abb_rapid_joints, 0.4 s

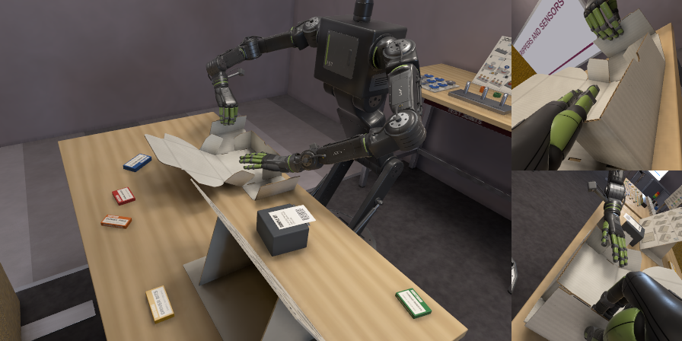R joints 55 54 -63 95 102 -66 -58, 447 -201 117, 0 3 -100, 6 100 3, 0, tips 15 38 124, 21 51 125, 4 52 124, -13 53 123, -28 57 111. L joints 59 48 -103 96 39 2 28, 448 78 14, 16 -38 -91, -52 75 -40, 31, tips 58 -103 74, 27 -143 97, 4 -154 102, -18 -145 97, -36 -118 91. Torso joints 472. Base. Camera 1045 998 729, -44 -72 -53, -87 50 3
T_ROB_R: MoveAbsJ [54.9,54.5,-63.3,94.9,102.1,-65.7,-58.3], vmax, fine, tool0;
T_ROB_R: g_MoveTo 0.0;
T_ROB_R: Set_thumb [14.7,37.6,124.4];
T_ROB_R: Set_index [20.6,51.1,124.9];
T_ROB_R: Set_middle [4.3,52.4,124.5];
T_ROB_R: Set_ring [-12.8,52.6,122.6];
T_ROB_R: Set_little [-28.3,57.1,110.5];
T_ROB_L: MoveAbsJ [59.0,47.5,-102.6,95.8,38.9,2.4,27.7], vmax, fine, tool0;
T_ROB_L: g_MoveTo 30.5;
T_ROB_L: Set_thumb [58.0,-103.0,74.3];
T_ROB_L: Set_index [26.6,-143.3,96.8];
T_ROB_L: Set_middle [4.4,-153.7,101.6];
T_ROB_L: Set_ring [-17.7,-144.9,97.3];
T_ROB_L: Set_little [-36.4,-118.0,91.4];
Set_torso [471.9];
Set_base [0.0,0.0,0.0];

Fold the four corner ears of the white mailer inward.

T_ROB_R: MoveAbsJ [54.9,54.3,-63.3,94.6,102.2,-65.8,-58.4], vmax, fine, tool0;
T_ROB_R: Set_thumb [18.7,61.7,114.4];
T_ROB_R: Set_index [20.3,44.3,121.9];
T_ROB_R: Set_middle [4.4,50.3,123.3];
T_ROB_R: Set_ring [-11.8,46.5,119.6];
T_ROB_R: Set_little [-26.5,50.5,108.5];
T_ROB_L: MoveAbsJ [56.3,46.8,-101.2,93.8,37.9,2.7,26.3], vmax, fine, tool0;
T_ROB_L: g_MoveTo 31.3;
T_ROB_L: Set_thumb [57.2,-102.9,75.2];
T_ROB_L: Set_index [26.8,-143.1,96.8];
T_ROB_L: Set_middle [4.4,-153.8,101.6];
T_ROB_L: Set_ring [-18.4,-145.6,96.6];
T_ROB_L: Set_little [-36.4,-118.0,91.6];
